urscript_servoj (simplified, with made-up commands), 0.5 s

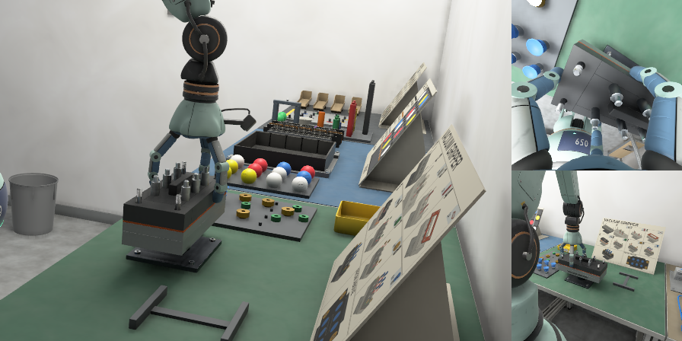R joints -4 22 119 -1 32 105, 403 29 102, -1 0 -100, -19 -98 0, 106, tips 0 -60 147, 53 31 147, -53 31 146. Torso joints 275. Base. Camera 529 -1017 401, -2 97 -24, 99 4 10
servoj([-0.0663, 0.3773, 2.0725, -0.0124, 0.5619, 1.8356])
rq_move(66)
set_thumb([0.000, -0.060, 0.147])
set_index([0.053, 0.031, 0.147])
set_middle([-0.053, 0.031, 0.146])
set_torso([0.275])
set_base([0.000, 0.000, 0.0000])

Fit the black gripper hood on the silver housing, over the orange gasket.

servoj([-0.0689, 0.3776, 2.0724, -0.0206, 0.5621, 1.8443])
rq_move(39)
set_thumb([0.000, -0.068, 0.147])
set_index([0.059, 0.034, 0.147])
set_middle([-0.058, 0.034, 0.147])
set_base([0.000, 0.000, -0.0001])
